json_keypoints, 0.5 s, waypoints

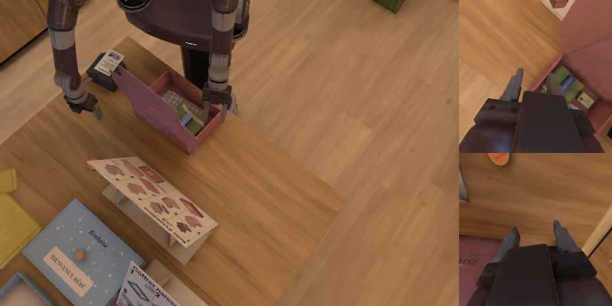R 485 -219 129, 2 -1 -100, -1 -100 1, 71. L 370 240 191, 49 9 -87, 17 -98 -1, 50. Base. Camera 933 441 1355, -36 -8 -93, -32 95 4
{"right": {"points": [482.6, -218.4, 249.5, 485.2, -173.8, 129.2, 484.0, -264.6, 129.8]}, "left": {"points": [311.4, 228.8, 294.8, 376.4, 205.2, 190.7, 364.3, 274.3, 191.0]}, "base": [0.0, 0.0, 0.000]}

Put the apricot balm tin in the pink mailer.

{"right": {"points": [567.6, -178.1, 215.8, 587.5, -130.3, 97.6, 589.9, -225.1, 97.7]}, "left": {"points": [311.5, 229.2, 294.6, 376.5, 205.4, 190.5, 364.4, 274.5, 190.8]}}
